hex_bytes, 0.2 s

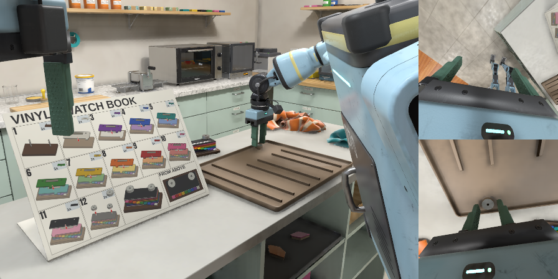R 175 401 1233, -1 100 0, -65 -1 -76, 38. L -165 99 307, -1 100 0, 19 0 98, 110. Base. Camera 434, 0 30 95, 100 0 0

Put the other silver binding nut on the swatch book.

7FF802849800800800A72800800800800800800000800800800
